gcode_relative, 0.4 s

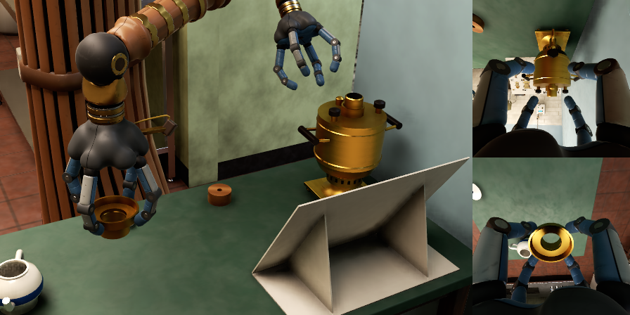R 466 -574 258, 1 -1 -100, 18 -98 1, 84, tips 0 -52 178, 51 0 178, 0 52 178, -52 0 178. L 496 191 269, 60 -42 -68, 1 85 -52, 95, tips 0 57 179, 57 0 178, 0 -57 179, -57 0 179. Base. Camera 1138 -1309 908, -44 76 -48, 86 51 3

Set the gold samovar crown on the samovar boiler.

T1 G91 G1 X18.9 Y74.8 Z37.5 A0.0 B0.0 C0.0 S69.0
T2 G91 G1 X-0.1 Y0.3 Z0.0 A0.0 B0.0 C0.0 S94.8
